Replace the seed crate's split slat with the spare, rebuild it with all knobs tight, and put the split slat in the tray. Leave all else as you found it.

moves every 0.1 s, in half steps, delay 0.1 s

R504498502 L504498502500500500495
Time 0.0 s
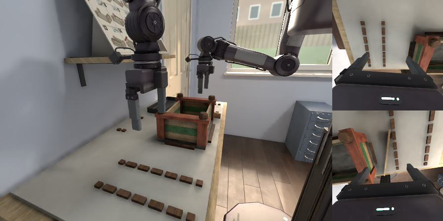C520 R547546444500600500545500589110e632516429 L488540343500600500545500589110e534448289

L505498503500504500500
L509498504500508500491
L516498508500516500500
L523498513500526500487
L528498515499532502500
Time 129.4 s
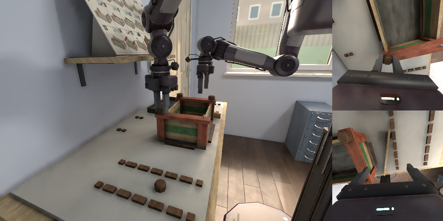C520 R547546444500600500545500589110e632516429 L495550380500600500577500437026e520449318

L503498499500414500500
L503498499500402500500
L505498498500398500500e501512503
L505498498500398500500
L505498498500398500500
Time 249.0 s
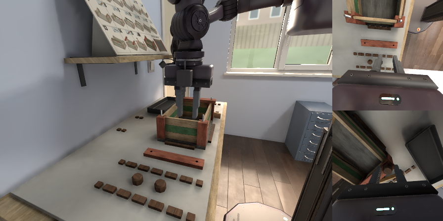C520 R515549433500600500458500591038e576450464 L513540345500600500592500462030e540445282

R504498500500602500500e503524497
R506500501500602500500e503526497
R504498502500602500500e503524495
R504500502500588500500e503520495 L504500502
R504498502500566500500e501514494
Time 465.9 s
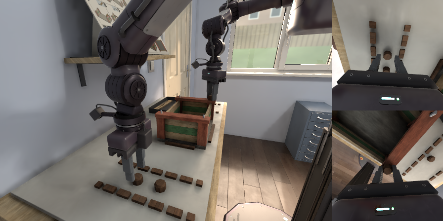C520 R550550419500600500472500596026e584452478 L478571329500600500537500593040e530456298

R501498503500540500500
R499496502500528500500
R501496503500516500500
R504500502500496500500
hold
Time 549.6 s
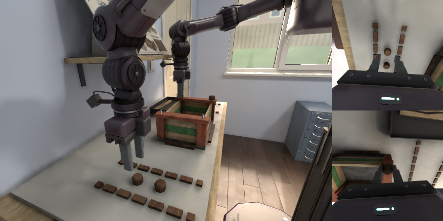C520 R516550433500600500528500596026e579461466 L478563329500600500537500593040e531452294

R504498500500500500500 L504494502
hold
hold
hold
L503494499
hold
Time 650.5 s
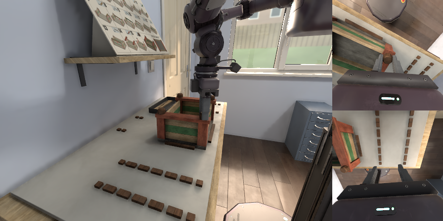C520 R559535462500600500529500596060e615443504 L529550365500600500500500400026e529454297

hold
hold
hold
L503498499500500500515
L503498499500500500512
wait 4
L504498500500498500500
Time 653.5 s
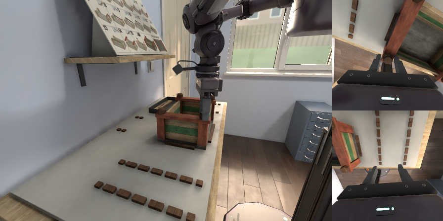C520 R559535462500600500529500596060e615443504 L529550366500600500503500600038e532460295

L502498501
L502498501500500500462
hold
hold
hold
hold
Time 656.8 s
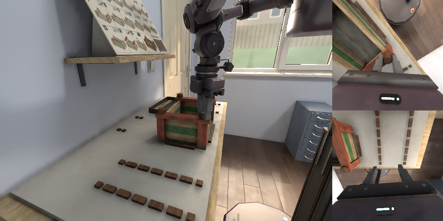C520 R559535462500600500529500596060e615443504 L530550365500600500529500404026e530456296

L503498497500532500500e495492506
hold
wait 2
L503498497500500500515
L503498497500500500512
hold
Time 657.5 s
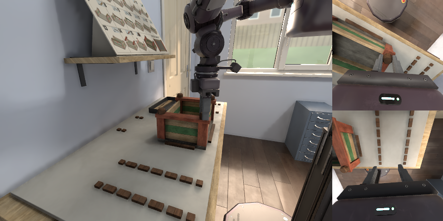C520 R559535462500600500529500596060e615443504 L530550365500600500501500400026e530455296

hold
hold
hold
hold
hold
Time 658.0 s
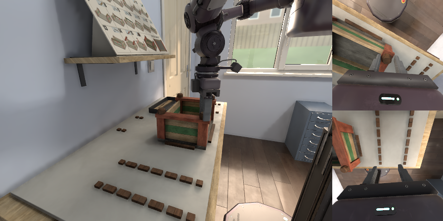C520 R559535462500600500529500596060e615443504 L530550364500600500501500400038e530454296

L502500501500488500500
L502500501500468500500
L503500499500442500500
L503498499500416500500
L503498499500402500500
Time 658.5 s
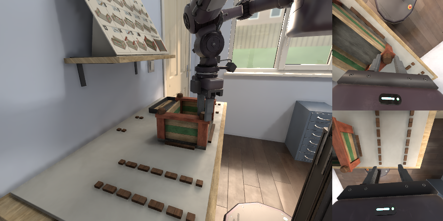C520 R559535462500600500529500596060e615443504 L530550365500600500534500406038e530455296

L503498499500398500500
L504500500500398500500e500504504
L502498501500398500500e497502505
L502498501500398500500e498506504
L503498499500398500500e501508503
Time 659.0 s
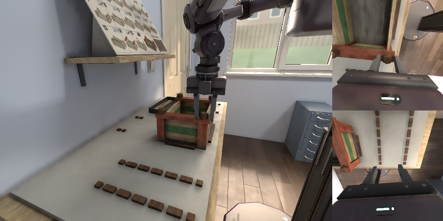C520 R559535462500600500529500596060e615443504 L530550365500600500597500475038e531457295

L503498499500396500500e501506503
L503500499500396500500e500506504
L504500500500398500500
L502498501500398500500
L502498501500398500500
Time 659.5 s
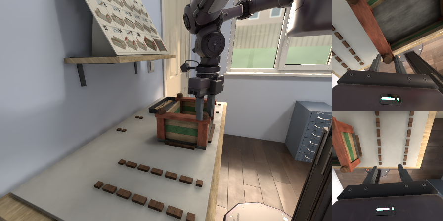C520 R559535462500600500529500596060e615443504 L529550366500600500575500567038e532458295

L503500499500398500500
L503500499500410500500
L502498501500430500500
L502498501500456500500
L502498501500480500500
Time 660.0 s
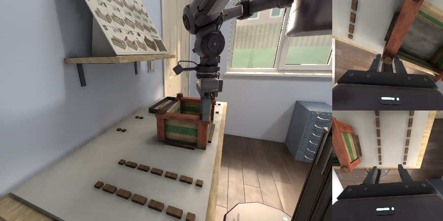C520 R559535462500600500529500596060e615443504 L529550366500600500504500600038e532461295

hold
hold
L503500499500502500462
Le497494503
hold
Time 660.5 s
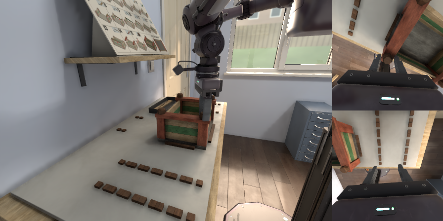C520 R559535462500600500529500596060e615443504 L529550366500600500499500600037e532461295

hold
L503498499
hold
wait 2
L503498499500510500500
L503498499500522500500
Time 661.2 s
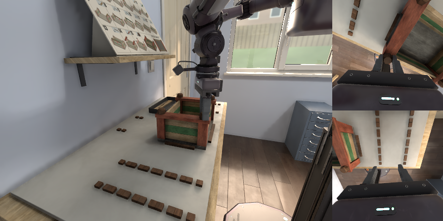C520 R559535462500600500529500596060e615442504 L529550366500600500500500600026e532460295

L503498499500536500500
L503498499500546500500
L503498499500550500500
L503498497500552500500
L503498499500552500500
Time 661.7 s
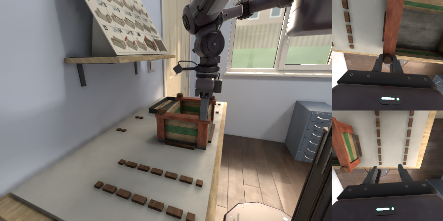C520 R559535462500600500529500596060e615442504 L529550366500600500539500592026e532460295

L503498499500552500500
L503498499500550500500
L503498499500550500500e494492504
L503498499500552500500
L502498501500552500500
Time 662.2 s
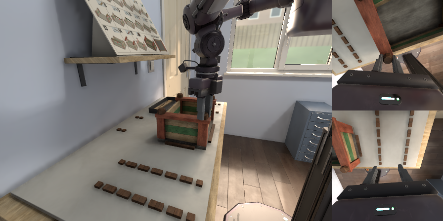C520 R559535462500600500529500596060e615443504 L529550366500600500578500563026e532459295

L502498501500550500500
L503498499500550500500
L503498499500550500500
L503498499500550500500
L503498499500552500500
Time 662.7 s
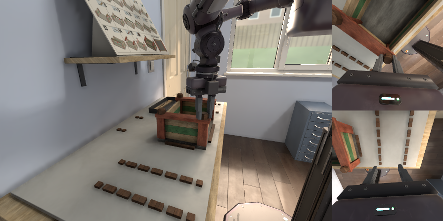C520 R559535462500600500529500596060e615443504 L529550366500600500598500519026e531458295

L504498500500552500500
L504498500500550500500
L504498500500550500500e496492505
L504498500500552500500e496492505
L504498500500552500500e496494505
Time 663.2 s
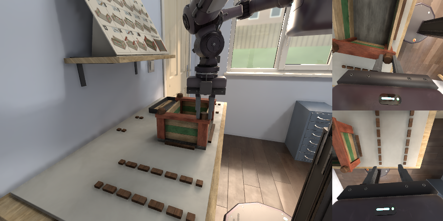C520 R559535462500600500529500596060e615442504 L530550365500600500595500470026e531457295

L504498500500550500500
L504498500500550500500
L504498500500552500500
L504498500500552500500
L504498500500550500500
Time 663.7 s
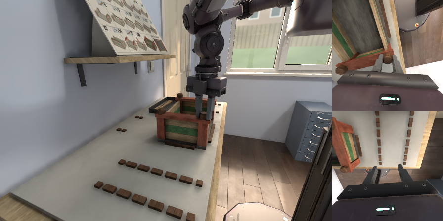C520 R559535462500600500529500596060e615442504 L530550365500600500570500429026e531456296

L504498500500550500500
L504498500500552500500
L504498500500552500500
L504498500500550500500
L504498500500548500500
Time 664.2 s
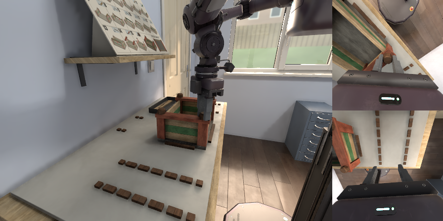C520 R559535462500600500529500596060e615442504 L529550365500600500528500404026e530456296

L504498500500540500500e493492506
L505498498500530500500
L505498498500516500500
hold
L503498499500498500500
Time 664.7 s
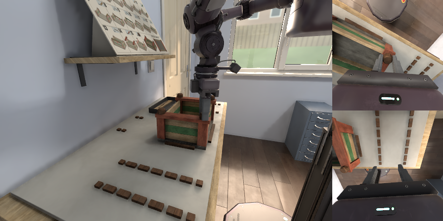C520 R559535462500600500529500596060e615443504 L529550365500600500501500400026e530455296

hold
hold
hold
hold
L504498500500510500500
L504498500500520500500
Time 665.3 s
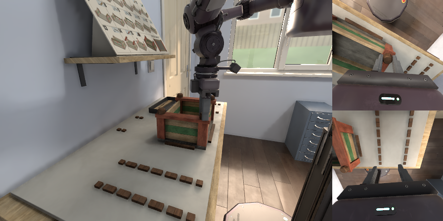C520 R559535462500600500529500596060e615443504 L529550365500600500502500400026e530455296

L504498500500524500500
L503498499500522500500
L503498499500514500500
hold
hold
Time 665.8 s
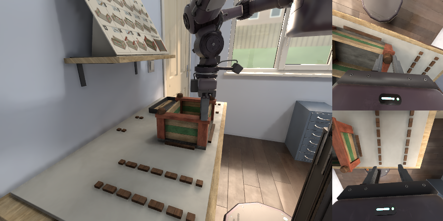C520 R559535462500600500529500596060e615443504 L529550365500600500485500401026e530455296

L503498499500510500500
L503498499500518500500
L503498499500522500500
L504498500500520500500
L504498500500514500500
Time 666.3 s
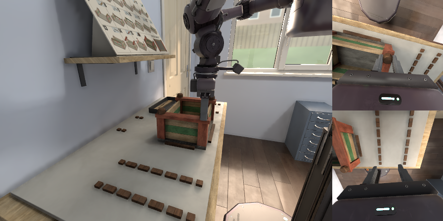C520 R559535462500600500529500596060e615443504 L529550365500600500475500403026e530454296

hold
hold
L503498499500502500522
hold
hold
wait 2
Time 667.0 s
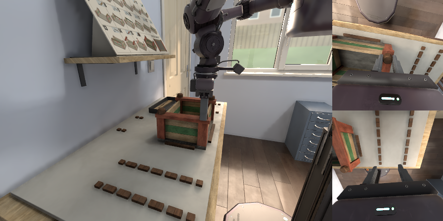C520 R559535462500600500529500596060e615443504 L529550365500600500470500405026e530454296

hold
L502498501
L502492501
L502482501
L503470499
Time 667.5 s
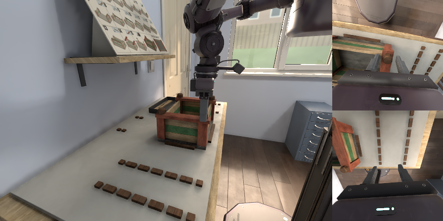C520 R559535462500600500529500596060e615443504 L529549365500600500469500405048e530454296

L503460495500500500512
L498460486500494500500
L490468473500486500500e511474476
L481480460500478500500e518472471
L473490448500472500500e528482464
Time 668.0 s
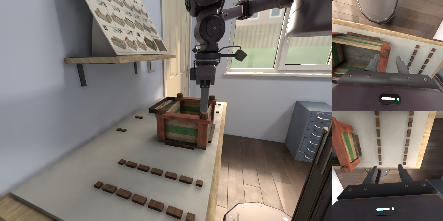C520 R559535462500600500529500596060e615443504 L528540362500600500474500403053e532450292

L470498440500470500500
L471500438500468500500
L471496438500468500500
L469496439499468502500
L469496439497468501500
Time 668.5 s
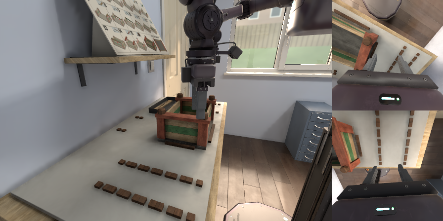C520 R559535462500600500529500596060e615442504 L520539346500600500503500400060e542446280

L470496440498468499500
L472496441500470500500
L477496445500472500500
L484496459499480502500
L491496476499488502500
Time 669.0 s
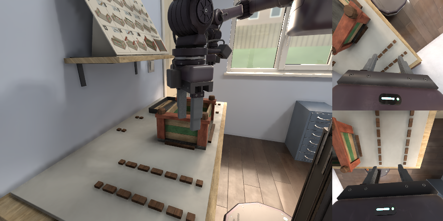C520 R559535462500600500529500596060e615442504 L511539330500600500532500405060e550445273

L498498490500494500500
L501498498
hold
hold
hold
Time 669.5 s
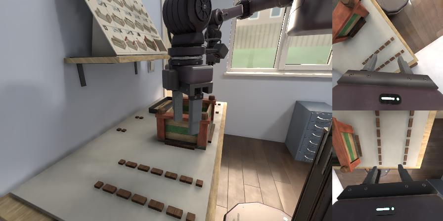C520 R559535462500600500529500596060e615442504 L509538326500600500538500407060e552444272

hold
hold
L503498503
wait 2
L504498502
hold
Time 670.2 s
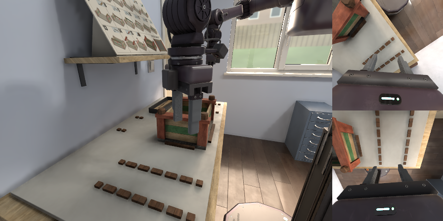C520 R559535462500600500529500596060e615442504 L509538327500600500538500407060e552444272

hold
hold
hold
hold
hold
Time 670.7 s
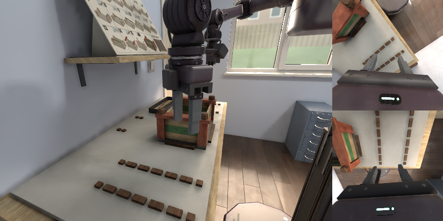C520 R559535462500600500529500596060e615442504 L509538327500600500538500407060e552444272

done
